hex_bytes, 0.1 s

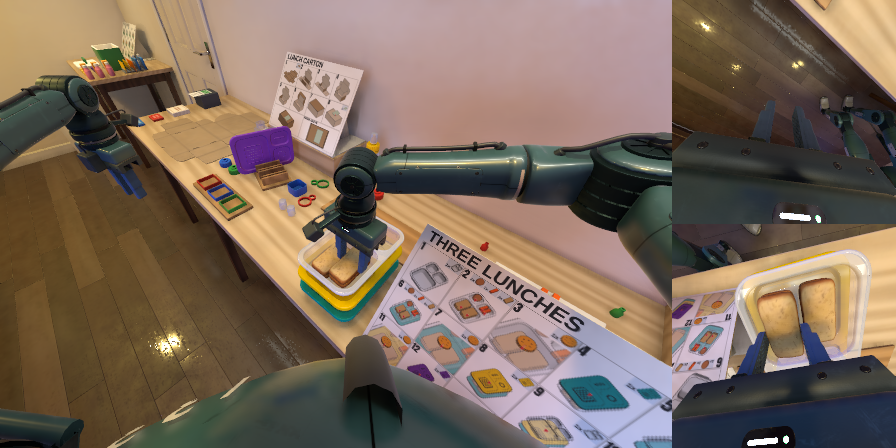R 33 417 320, 0 100 0, -74 0 68, 45. L -473 358 474, -1 100 0, 92 0 -40, 25. Base. Head 6 45. Camera 578, 0 70 71, 100 0 0

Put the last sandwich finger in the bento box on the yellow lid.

7FF80882F800800800A18800800800800800800C4B800800800800800
